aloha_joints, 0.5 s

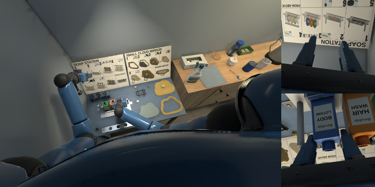R joints -47 4 77 -37 -56 61, 486 56 103, 68 -1 -74, 0 100 -1, 51. L joints 9 11 109 18 -80 -22, 622 231 325, 66 -21 -72, 29 96 0, 48. Torso joints 845. Base. Camera 91 -15 951, 44 -11 -89, -24 -97 0
[0.153, 0.195, 1.899, 0.313, -1.395, -0.391, 0.51, -0.821, 0.076, 1.348, -0.648, -0.976, 1.066, 0.54, 0.845, 0.000, 0.000, 0.000]

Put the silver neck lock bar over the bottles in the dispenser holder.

[0.153, 0.195, 1.898, 0.313, -1.395, -0.391, 0.51, -0.786, 0.004, 1.611, -0.415, -1.094, 1.170, 0.61, 0.845, 0.000, 0.000, 0.000]
